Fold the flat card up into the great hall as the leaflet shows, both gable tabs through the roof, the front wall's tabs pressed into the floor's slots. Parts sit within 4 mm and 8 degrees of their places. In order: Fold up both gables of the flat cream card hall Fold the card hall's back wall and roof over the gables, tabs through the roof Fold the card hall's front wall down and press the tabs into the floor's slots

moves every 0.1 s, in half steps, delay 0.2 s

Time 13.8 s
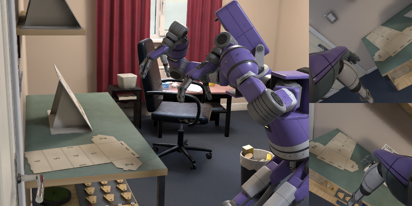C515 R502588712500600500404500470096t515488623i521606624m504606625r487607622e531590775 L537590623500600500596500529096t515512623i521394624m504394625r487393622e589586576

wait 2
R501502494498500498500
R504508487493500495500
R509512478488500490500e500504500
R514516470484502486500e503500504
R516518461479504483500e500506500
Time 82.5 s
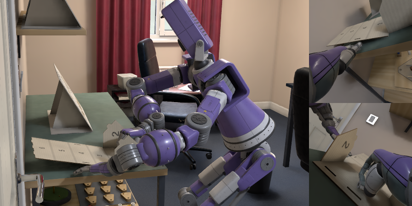C515 R469657649454579460440439448000t516542606i519551608m507545563r490543555e480613749 L454666588481597515576524440030t557397574i526357597m504347602r483355597e538615605

L498502500
R494512501 L492506513500504500500
R494514501 L482512531500508500500
R494516501 L477510538500510500500t499500500
L479504534500512500500
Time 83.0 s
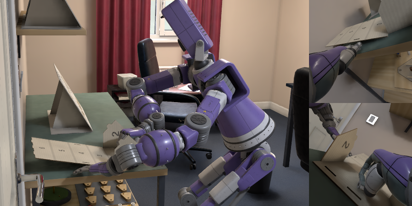C515 R469657649454579460440439448000t516542606i519551608m507545563r490543555e480613749 L453667590482597516575524438029t557396574i526357597m504347602r483355597e537615605

L483486521500512500500
L491464507500510500500
L505448505500516500500e495470493
L519442507498526498500
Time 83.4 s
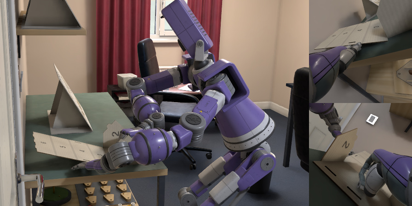C515 R469657649454579460440439448000t516542605i519551608m507545563r490543555e480613749 L449665596483597517569524432029t555396574i526357597m504347602r483355597e533616608

Rt503507496 L524450509497528496500
L522464509497524496500i501499499
L518476509500520498500i502499499
L518476509500522498500i502499499
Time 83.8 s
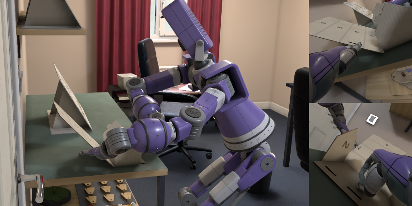C515 R469657649454579460440439448000t516542605i519551608m507545563r490543555e480613749 L454654598487598518557522421029t556396574i526357598m504347602r483355597e532610606

L524474511498526498500i502499498
L532470513496532499500
Rr500500501 L539460514493524497500i502499498
L543448514493510495500
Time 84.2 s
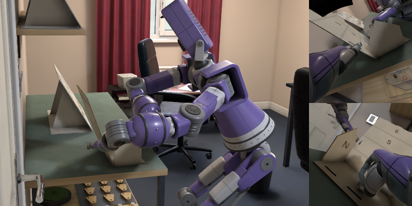C515 R469657649454579460440439448000t516542606i519551608m507545563r490543555e480613749 L459648600491598518542520412029t556396574i526357597m504347602r483355597e531607606

L540450510493502495500
L536460509493500497500i501500500
L534476509493500497500
Ri502491495 L534486509493502497500i502500500
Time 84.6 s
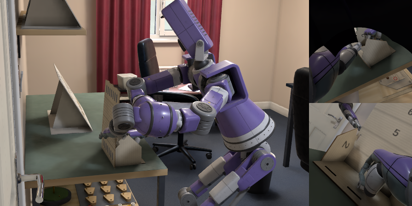C515 R469657649454579460440439448000t516542606i519551608m507545563r490543556e480613749 L468638603495599513535514407030t556396574i527356596m504347602r483355597e540604602

L531494507496502499500i504500500
L528502508
L523508507i506500500e529490492
L519510505
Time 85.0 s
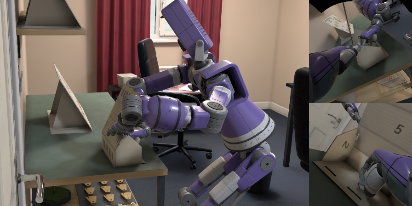C515 R469657649455579460440439448000t516542606i519551608m507545563r490543556e480613749 L475635605497600508537508407029t556396574i523357597m504347602r483355597e549602598

L510508502i507500500
Li508500500
hold
Li508501501
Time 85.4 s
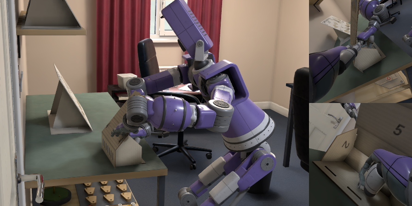C515 R469657649454579460440439448000t516542606i519551608m507545563r490543556e480613749 L478636606497600508537509407029t556396574i524356596m504347602r483355597e554600597

Li508501501
Li509501501
hold
Li509501500
hold
Li509501500
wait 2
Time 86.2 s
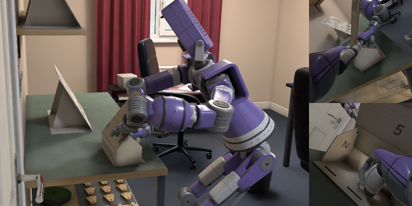C515 R469657649455579460440439448000t516542606i519551608m507545563r490543556e480613749 L478636606497600509537509408029t556396574i526356596m504347602r483355597e554600597

hold
hold
hold
Li509501501
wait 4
Li508502501
hold
Li508500499
L490492502498502498500i508501500
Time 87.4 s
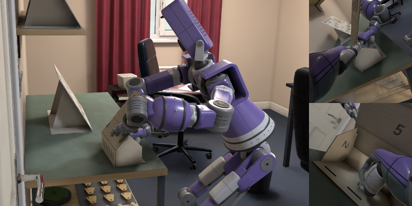C515 R469657649455579460440439448000t516542606i519551608m507545563r490543556e480613749 L478636606497600509537510408029t556396574i527356597m504347602r483355597e554600597

L469464507498494498500
L456444519498484498500
L465444536498472498500i496499500
L475450546497466496500i493499500
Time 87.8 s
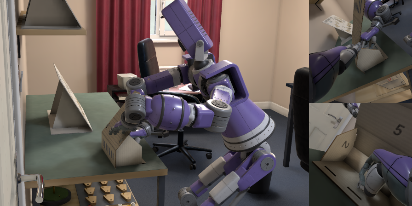C515 R469657649454579460440439448000t516542606i519551608m507545563r490543556e480613749 L475633606497600508539509409029t556396574i534358597m504347602r483355597e551600598

L481452547497464496500
L481452549499464496500i497500500
L483454549499464496500
L481454549499462496500
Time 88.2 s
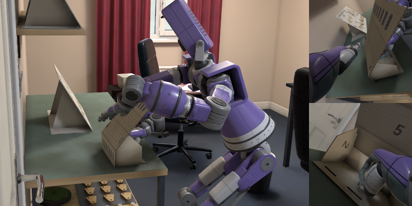C515 R469657649454579460440439448000t516542606i519551608m507545563r490543556e480613749 L470621615498600505560505420029t556396574i528357597m504347602r483355597e551597598

L483454547499464496500
L485458547499464496500
L485462545499464496500e479482505
L488472540501464496500e483482505
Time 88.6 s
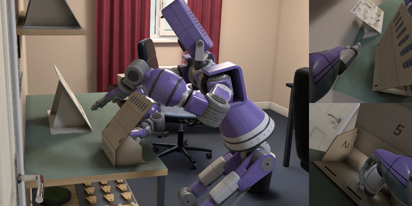C515 R469657649454579460440439448000t516542606i519551608m507545563r490543556e480613749 L466611626500600504580502439029t556396574i527357597m504347602r483355597e549595598

L493480533501464494500
L496488529501464494500
L496492529503464493500
L500496528505464491500
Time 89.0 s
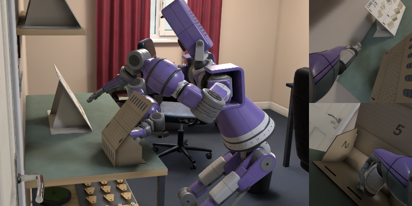C515 R469657649454579460440439448000t516542606i519551608m507545563r490543556e480613749 L464604635503600504593499463029t556396574i527357597m504347602r483355597e545592599

L502498526503464491500
L502498524503464493500
L502498526503464491500
L502498526503466491500
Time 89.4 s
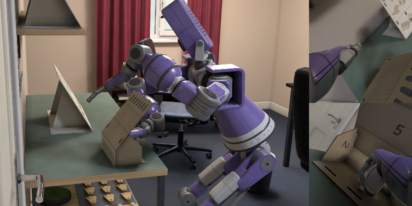C515 R469657649454579460440439448000t516542606i519551608m507545563r490543556e480613749 L465602641507599507599494490029t556396574i527357597m504347602r483355597e540590600

L502498526503464491500
L501498518503470493500
hold
L498502502
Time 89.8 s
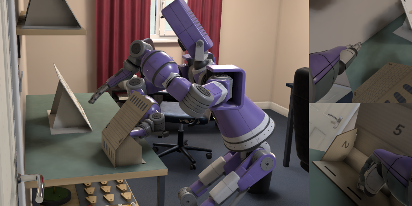C515 R469657649454579460440439448000t516542606i519551608m507545563r490543556e480613749 L466602647510599512598488517029t556396574i527357597m504347602r483355597e535588603

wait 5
L498502498
hold
hold
hold
hold
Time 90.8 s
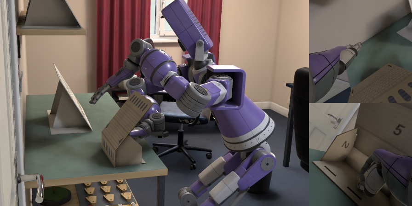C515 R469657649454579460440439448000t516542606i519551608m507545563r490543556e480613749 L466602649510599513596487523029t556396574i527357597m504347602r483355597e533588603

Lt506503502i499503503m500501501
Lt521524515i497512512m500509508r500503504
Lt519553534i496523520m500520516r502513513
Lt491579545i495531522m500532519r503520517
Lt446588534i497523514m500534513r504524516
Lt447562516i498515507m500525507r503524512
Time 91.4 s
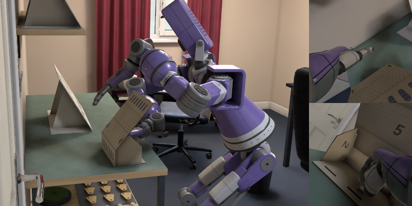C515 R469657649454579460440439448000t516542606i519551608m507545563r490543556e480613749 L466602649510599513596487523050t577433599i524374613m504362615r484364606e533588603

Lt463533500m500512502r502517507
Lt486513497
Lt493505498
Lr500501500
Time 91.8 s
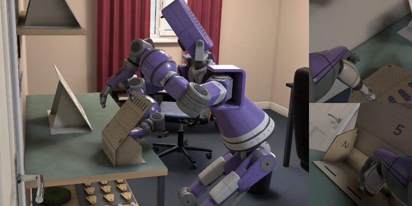C515 R469657649454579460440439448000t516542606i519551608m507545563r490543556e480613749 L466602649510599513596487523096t520508624i521394624m504393625r487392622e533588603

L500508502502496500500t498493501i500507501m500504500r500504500
L508532511507486505500t499490501i500513501m500509500r500509500
L515552518512478510500i500507501m500512500r500511500e538516482
L521556515t500494500i500505500m500510500r500510500e540516482
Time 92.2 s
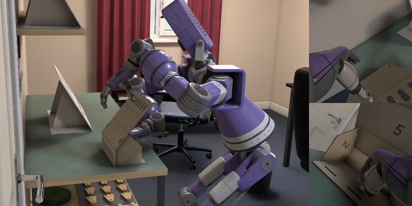C515 R469657649454579460440439448000t516542606i519551608m507545563r490543556e480613749 L466603649510598515596487525094t515507624i521400625m504396625r488396622e533588603

R492514501 L522552509503494504500t500496500i500503500m500505500r500504500
L513548504t500496500i500502500m499500500r500502500
L506544499t499499500i500501500m499501500
L499538496m500501500
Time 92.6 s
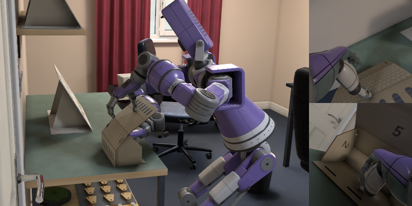C515 R469657649455579460440439448000t516542606i519551608m507545563r490543556e480613749 L470614652503598520594490533077t516499624i521408625m504407625r488407622e540592600

R492512501 L495534497t499495501
R492504501 L495520497t498492501
R496496503500496502500 L495510497500500500500t498490501
R517488505500484502500e491484518 Lt497488501
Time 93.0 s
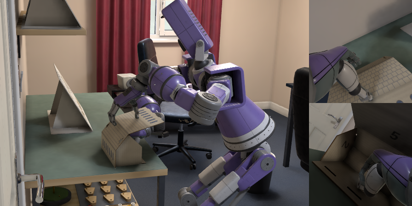C515 R469657649454579460440439448000t516542606i519551608m507545563r490543556e480613749 L471620653504598520594490533082t516505624i521408625m504408625r488407622e543594599

R540482508498470502500t503508495i502491494e486476530 Lt498489501
R552484510500464500500e487474536 Lt499492500
R552488512502464498500r500500499e489476536
R553492516504464497500e489472534 Lt500496500
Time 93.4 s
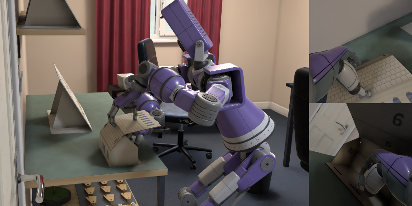C515 R473655649459579454447438441000t516542606i519551608m507545563r490543556e478610753 L471622652504598520594489534074t514497624i521408625m504408625r488407622e543595599

R556496520506466497500 Lt500498500
R562498523510466497500 Lt500499501
R564500525512464496500e495466519 Lt500500501
R563502527516468496500e494454511 Lt500501500
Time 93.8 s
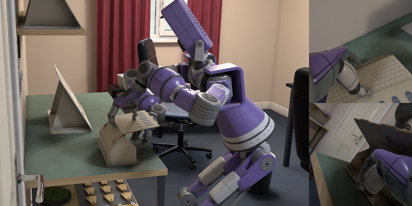C515 R488653653475581447466442426000t516542606i519551608m507545563r490543555e476605760 L471622652504598520594489534071t514494624i521408625m504408625r488407622e543595599

R563502529520470497500e496442499
R561504531526476500500 Lt500502500
R559508531531480503500 L498504500t500502500
R557510532533484505500e507440465 L493518497501500496500
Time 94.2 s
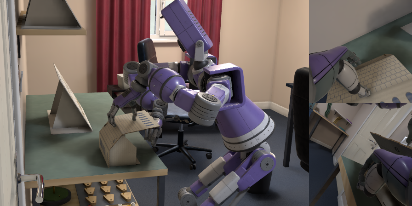C515 R500653659487587452481450415000t516542606i519551608m507545563r490543555e474596763 L471622652504598520594489534072t515495625i521408625m504408625r488407622e543595599

R549508529531486507500e512446460 L487532496503500493500t500501500
R521506517528490508500 L485536496501500494500
R493502507526494510500 L483534496501500496500t500498500
R480500501524496511500e519444469 L485532496501500496500i500501500
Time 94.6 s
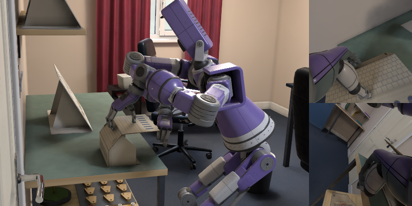C515 R513655667487596473496473404000t516542606i519551608m507545563r490543555e476583755 L469626652507597521593486533077t515500624i521408625m504408625r488407622e542596600

R478500499522496511500e515460479 L489532496501500496500t501487501i500504500m500504500
R480498499520496513500e515466479 L493532497501500496500t501489501
R477498495520496511500e513478480 L497530496503500493500
R462500488e498500502 L502524498
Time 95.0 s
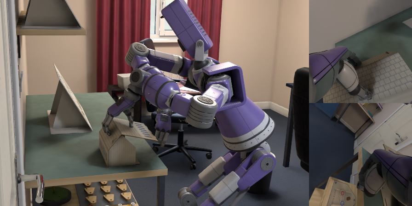C515 R508656668480597489500489401000t516542606i519551608m507545563r490543555e480571749 L466630651509597522593484533077t515500624i521410625m505405625r488406622e541598600

R449504482504498501500e487526518 L504522499t500493501m499504501
R447512482e483540521
R451518483e489530510 L506520501t500495501i500500501m499504501
R449514482e496512503 L510522502t499500500i500501500r499501500
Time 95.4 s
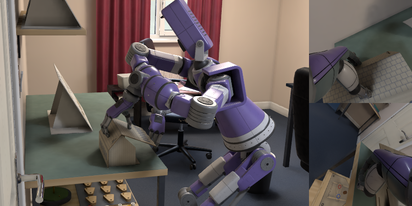C515 R501656666476597496503497400000t516542606i519551608m507545563r490543555e480571748 L465631650508597522593485533075t515497625i521410625m505405624r488405621e541598600

R451508481e501500496 L515522504t500501500i500504501r499502501
R453502485 L519522505t500498500i499508501r499504501
R459496486e499500504 Lr499504501
R464492487e497506507 L515520506
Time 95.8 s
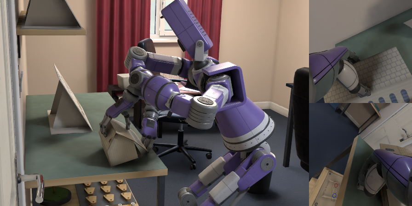C515 R492660663475597496504497400000t516542606i519551608m507545563r490543555e478576749 L465631650507597522593486533079t515495625i521403624m505400624r488398620e541598600

R460492490r500501502e497502509
R473496494 L509518505i500508501r500504501
Lt500505499i501500500m499505500r500506500
R500500500500500500500 L500500500500500500500m499506501r500505500
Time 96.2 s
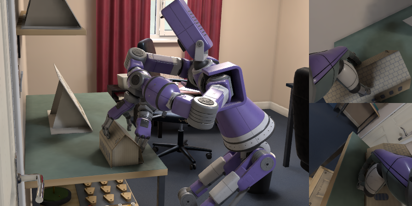C515 R487659661475597496504497400000t516541606i519551608m507545563r490543554e478577750 L466632651509597522593484533072t515493625i521408625m505404625r487402621e542599600

Lm499507501
Li500501500m500507501r500504501
Lt500501500m500507500
Lm500508500
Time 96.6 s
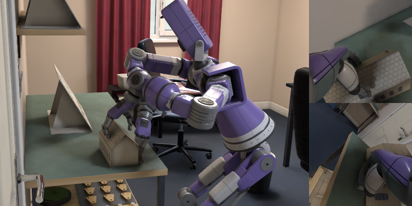C515 R487659661475597495504496400000t516541606i519551608m507545563r490543555e478577750 L466632651508597522593485533076t515498624i522408625m504405625r487406621e542599600

Lm500509500r501503500
R496500499 L507506503501500496500
R491500495502502498500 L511510506503500491500m500509500
R489500496502504498500 L511510508502498490500m500510500r500503500
Lm500512500r500505500
L507512505503500493500m500514500
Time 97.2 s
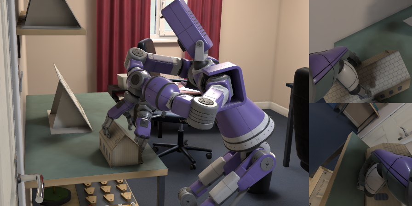C515 R486659660476597496503497400000t516541606i519551608m507545563r490543554e478577750 L466632651509597522593484533078t515498624i521408625m504404625r488406621e541599600

Lm500515500r500506501
Li499501500m500515500
Lm500516499r500506501
R494500499 Li499501500
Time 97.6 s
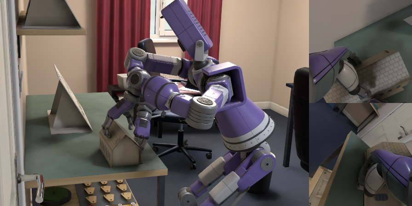C515 R486659660476597496502497400000t516541606i519551608m507545563r490542554e478577749 L466632651510597522593483533077t515498624i521408625m504404625r488406621e541599600

Lm501517499
Li500501500
R494500499 Lm501517500r500506501
R491502497 Li501500500m500517500
